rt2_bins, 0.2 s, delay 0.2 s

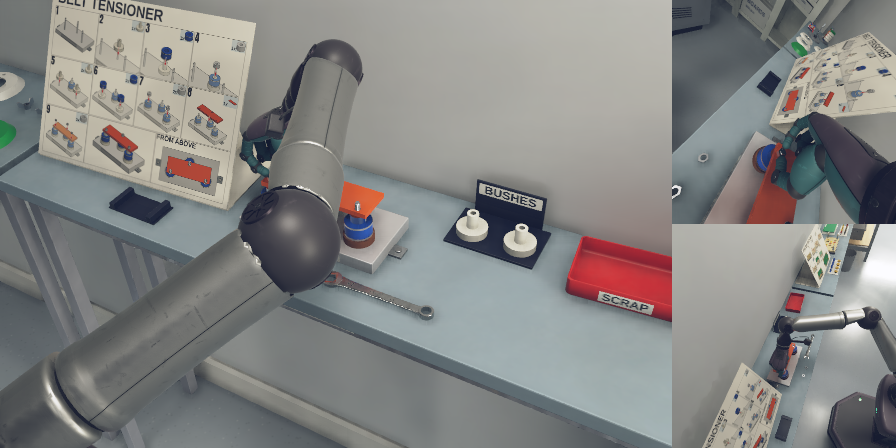R 623 79 961, 0 0 -100, 0 100 0, 6, tips 19 31 106, 19 60 108, 7 45 63, -10 43 56, -22 41 51. Base. Camera -100 -523 1641, 63 43 -64, 52 -85 -6

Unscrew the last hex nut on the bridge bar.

0 127 127 128 127 127 51 230 127 128 128 127 128 128 128 127 132 128 127 130 128 127 130 128 128 128
